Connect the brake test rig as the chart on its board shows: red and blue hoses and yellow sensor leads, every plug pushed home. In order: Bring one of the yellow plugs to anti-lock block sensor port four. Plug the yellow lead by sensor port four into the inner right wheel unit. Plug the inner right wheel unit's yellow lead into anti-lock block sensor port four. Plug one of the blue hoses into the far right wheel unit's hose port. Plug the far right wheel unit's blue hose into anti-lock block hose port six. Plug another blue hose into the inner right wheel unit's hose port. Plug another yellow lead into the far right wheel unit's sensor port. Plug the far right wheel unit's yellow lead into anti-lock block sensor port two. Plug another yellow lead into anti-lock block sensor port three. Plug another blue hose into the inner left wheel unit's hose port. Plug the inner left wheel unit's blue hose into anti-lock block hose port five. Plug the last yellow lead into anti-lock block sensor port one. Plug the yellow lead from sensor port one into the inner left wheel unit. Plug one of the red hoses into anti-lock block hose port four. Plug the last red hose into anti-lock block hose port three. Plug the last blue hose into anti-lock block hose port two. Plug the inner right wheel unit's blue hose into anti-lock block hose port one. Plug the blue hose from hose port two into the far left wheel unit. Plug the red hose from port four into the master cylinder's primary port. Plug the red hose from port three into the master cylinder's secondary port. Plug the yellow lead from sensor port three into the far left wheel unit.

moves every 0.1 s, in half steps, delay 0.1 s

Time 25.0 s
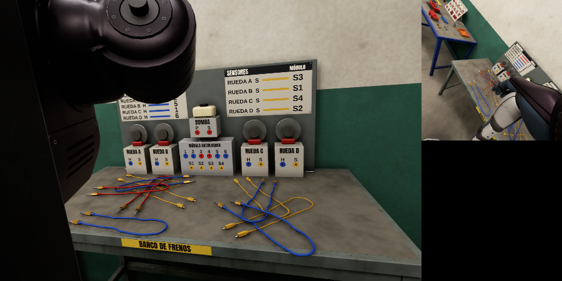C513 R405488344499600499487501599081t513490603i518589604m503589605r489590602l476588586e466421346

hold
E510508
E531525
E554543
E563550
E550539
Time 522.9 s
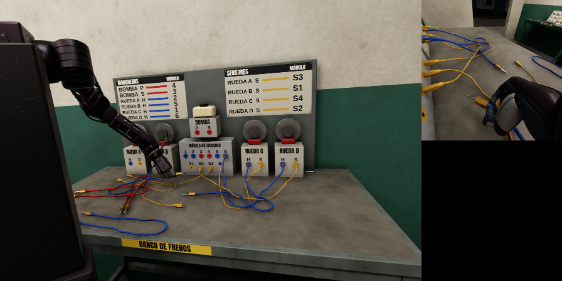C513 R454596502540585534538519409001t514529590i516546591m505538553r491536547l482535543e388508483

R529484471
R529482471497498499500
R529480471497496499500
R530480473497496497500
R530482473
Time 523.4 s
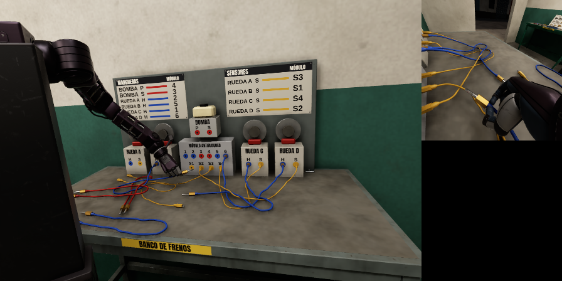C513 R462592495540585534541517410001t515529591i516546591m505538553r491536547l482535543e391504485

R531482475497498499500
R531482475497496499500
R524482479
R517486482499498498500
R508492488
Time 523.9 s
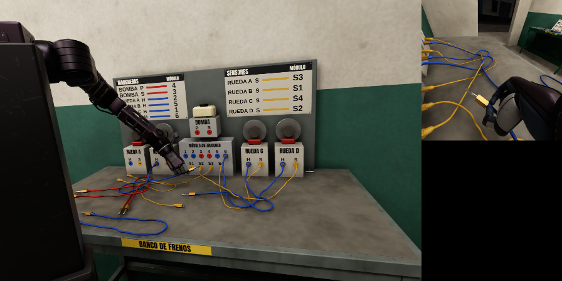C513 R470588490540585533543514411001t515529591i516546591m505538553r491536547l482535543e396500488

hold
hold
hold
hold
hold
R498498496
hold
hold
R499498498
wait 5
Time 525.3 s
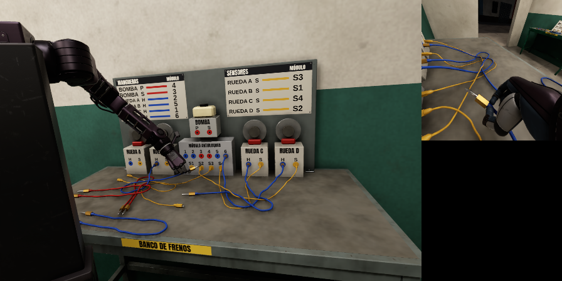C513 R471587488541585533544514411001t515529591i516546591m505538553r491536547l482535543e397499488

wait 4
R502504495
R508508493498500501500
R514514488496502500500
R519520484495504498500
R519522484495504498500
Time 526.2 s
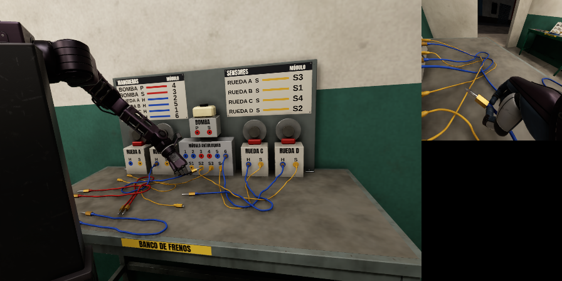C513 R473589487541586531543512410001t515529591i516546591m505538553r491536547l482535543e398501488

R516522485495502498500
R514524486495502498500
R513526484495504498500
R514526486495504498500
R514526486494502496500
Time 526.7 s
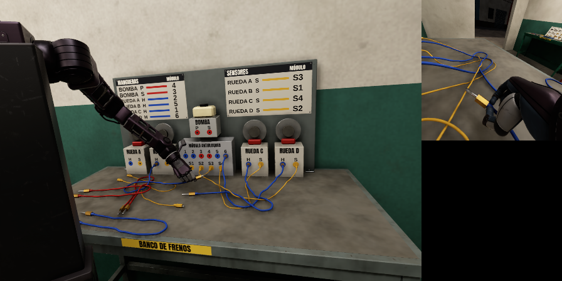C513 R477596483544586525540507409001t515529591i516546591m505538553r491536547l482535543e401510485

R512526487494502496500
R510526487495502498500
R507522491495502498500
R505516491e506528483
hold
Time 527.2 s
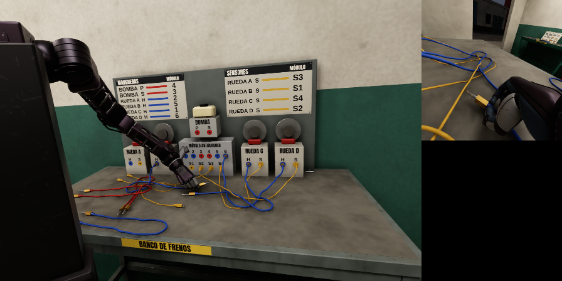C513 R480602481546586520538501408001t515529591i516546591m505538553r491536547l482535543e404519480

R498502496t501508496i502493496
hold
hold
hold
hold
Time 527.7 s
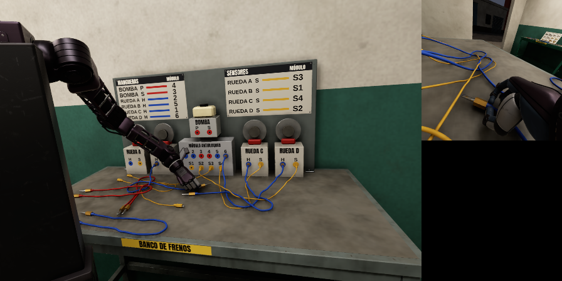C513 R480603480546586520538501408000t515529590i518546591m505538553r491536547l482535543e404521479

hold
hold
hold
R499500498
R499502498
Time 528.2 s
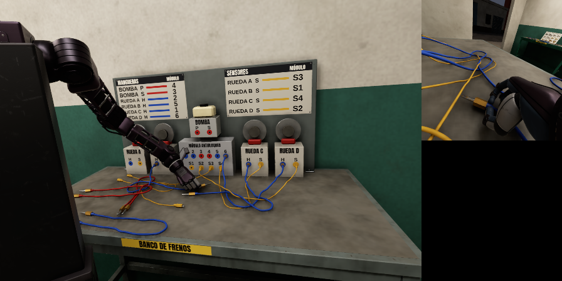C513 R480603480546586520538501408000t515529590i518546591m505538553r491536547l482535543e404521479

hold
R499502498
hold
hold
hold
Rt501504498i499496498
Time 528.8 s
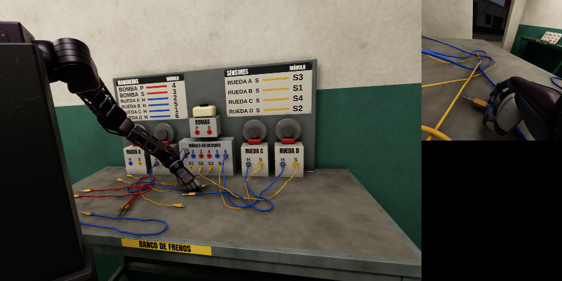C513 R480604480546586520538501408000t515529590i518546591m505538553r491536547l482535543e404521478

Rt501500500i500499500
Rt500498500i500502500
Rt500496500i501505500
Rt499496500
Rt500498500
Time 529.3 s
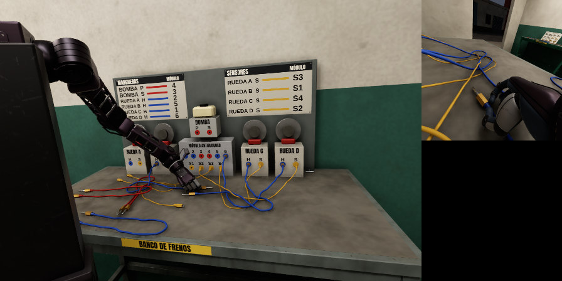C513 R481604480546586520538501408004t515526590i518548591m505538553r491536547l482535543e404521478

Ri500503500m500500502r500500501l500500501
Rt500501500i499503500m500500505r500500503
Ri498502500m500498506r500499503l501498504
R497502499i497501500m500499506r500498505l500499503
Rm500500505r500499503l501499505
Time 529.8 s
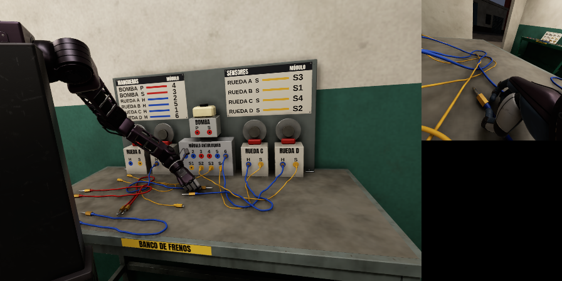C513 R481604480546586520538501408007t515525591i517553592m505536558r491535550l482534545e404521478

R499504498r500501503
Ri499500500m500500502r500500502l501499502
R499502498l500500501
R497502499t499500500l500500501
R497504499r500500501
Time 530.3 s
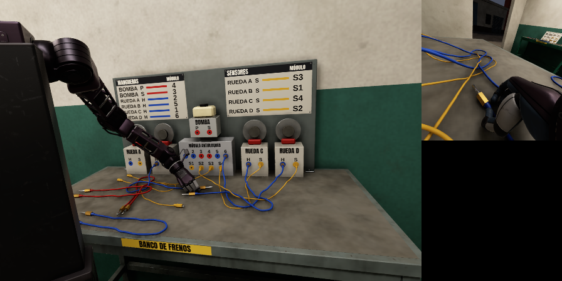C513 R480604480546586520538501408006t515526590i515553591m505536562r491534554l482533549e405522478

Rr500500501
R498504496
R499498498t499499501
hold
Rt499499502
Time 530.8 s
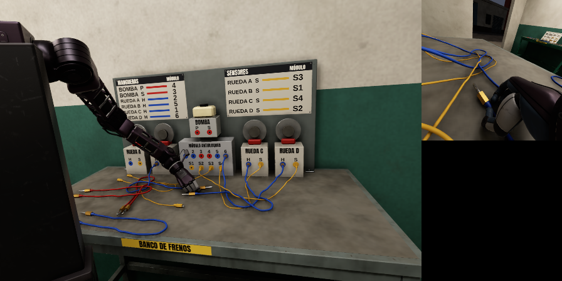C513 R480605480546586520538501408006t515526590i515553591m505536562r491534555l482533550e405522477

hold
hold
Rt499499501
Rt499494501i500504500
Rt498493501
R498498501500502500500
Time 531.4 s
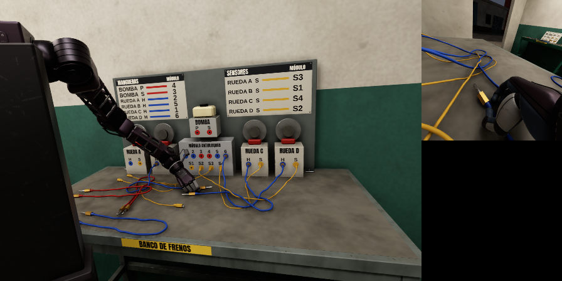C513 R480605480546586520538501408006t515526591i515553591m505536562r491534555l482533550e405522478

R498494501498506501500t500498500
R498494501499512503500t501501499e510502498
R502496499499516503500t501502499e516508496
R502498499499520503500e519512494
R501498497499522503500e524510495
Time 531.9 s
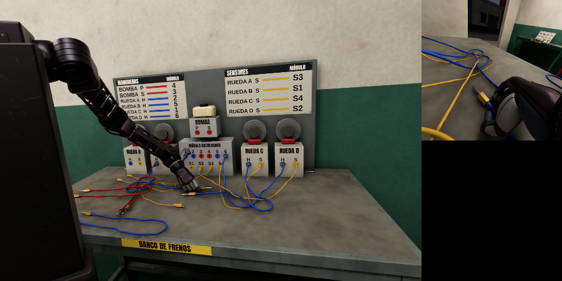C513 R480604481546587516532500405013t514521591i515557591m505536562r491534555l482533550e406523477

R501498497498520505500e527504498
R501498497498520505500
R500498500500522504500
R499500503501522502500
R501500502501520502500
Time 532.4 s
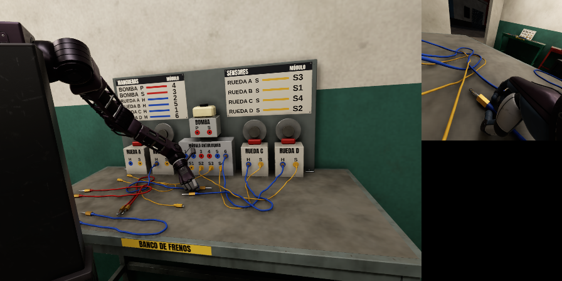C513 R481604481545589506513500401012t514522591i515557591m505536562r491534555l482533550e413523477

R500498500499516503500e529508491
R499498498499512503500
hold
hold
R497500499
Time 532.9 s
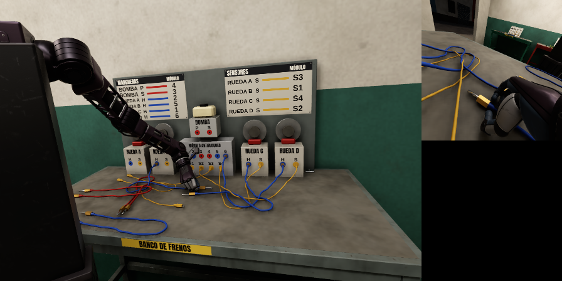C513 R481604481544590500501499400012t514522591i515557591m505536562r491534555l482533550e418524476

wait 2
R499500498
R499502498
R499504498
hold
R497502499
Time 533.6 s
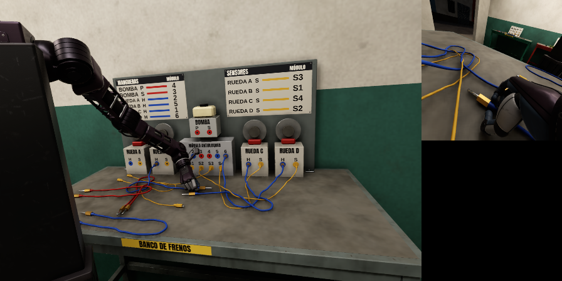C513 R481605481544590500501499400012t514522591i515557591m505536562r491534555l482533550e419525475

R497502499
hold
R499504498
hold
R499498498
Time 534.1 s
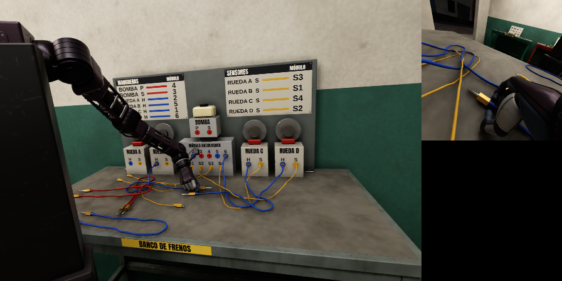C513 R481605481544590500501500400012t515522590i515557591m505536562r491534555l482533550e419525475

Ri499500500
Rt499500501
hold
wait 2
Rt500504500i500495500
hold
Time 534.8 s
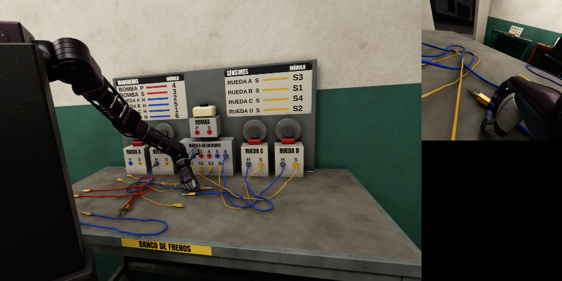C513 R481605481544590500501500400011t514523591i514557591m505536562r491534555l482533550e419525475

Rt500504500
Rt500503500i501495500
Ri501495500
Rt500502500
Rt500497500i500499500
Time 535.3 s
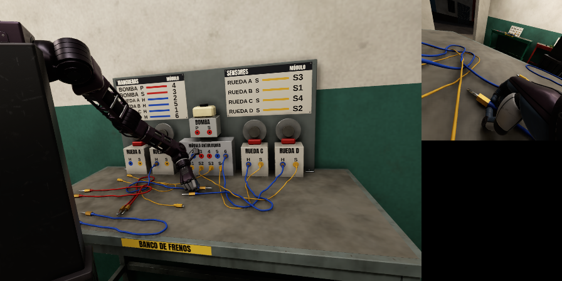C513 R481605481544590500501500400004t515527591i515550592m505536562r491534555l482533550e419525475

Rt500503498i500496498m500500499l500500499
R499500498t501508496i502491495m500500497r500500498l500500498
R499500498l501500498
Rt500505498i500495498m500500497r500500498l501500498
R498500496m500500497r500500498l501500498
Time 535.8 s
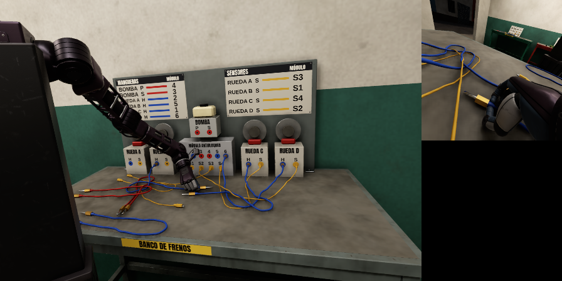C513 R481605481544590500501500400000t515528589i517546591m505536560r491534554l482533548e419525475

Rr500500498
R499502498i501495498m500500497r500500498l500500498
R499502498t501506498i501494497r500500498l500500498
Rt501508497i502493496m500500497r500500498
R499500498t501509496i502492495r500501498l500500498
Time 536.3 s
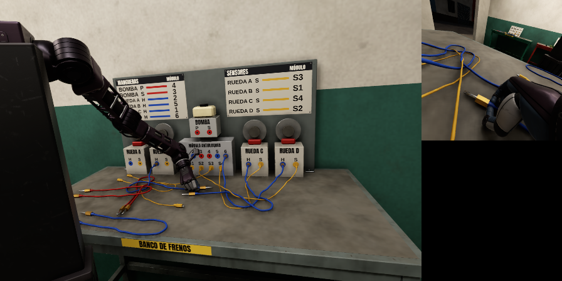C513 R481605481544590500501500400001t515528589i516546591m505536556r491534551l482533546e420525475

Rt501510496i502491495r500501498
Rt501511495i500489494m500501499r500501498l500501499
Rt501512495i500489493m500501499r500501498l500501499
Rt501513494i501488493
Rm500501499r500501499l500501499
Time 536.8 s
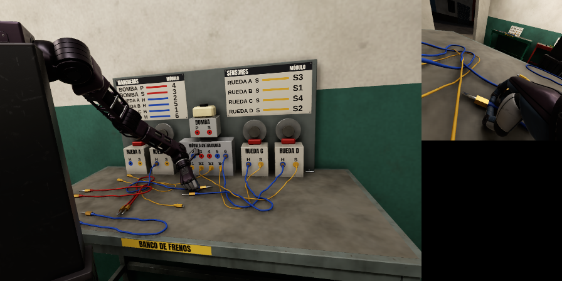C513 R481606481544590500501500400000t515529589i517546591m505537553r492535548l482534544e420525475

hold
hold
R497490499
R497480497
R501470493502494499500t502511495i502489494
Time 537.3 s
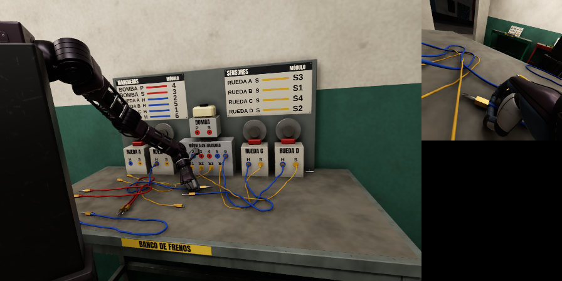C513 R481604481544590500501500400000t514529589i516546591m505538552r492536547l482535543e419525475

R506464489501486502500t502507498i501493497
R515460483501480502500t501506498i501494497
R523460478501478502500
R529460480500476500500
R529462486500474500500
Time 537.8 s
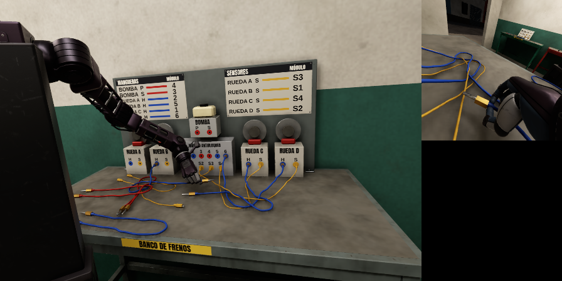C513 R485596478542590507515501401001t514528590i516546592m505538552r492536547l482535543e411519480

R530462488500474500500
R532460489500472500500
R531460492500472500500
R530462494498472501500
R527470493498472501500
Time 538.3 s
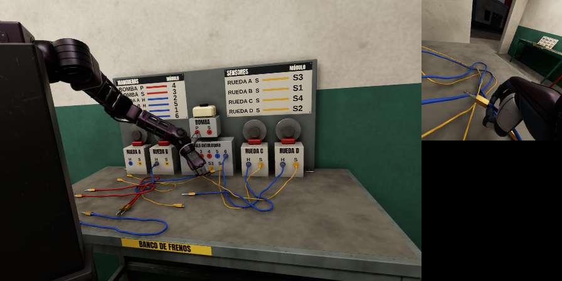C513 R493586476539591517538501408001t514528591i516546591m505538552r492536547l482535543e410511484

R524476497500472500500
R517482500500472500500
R510488503500472500500
R504494505500472500500
R501498508500472500500
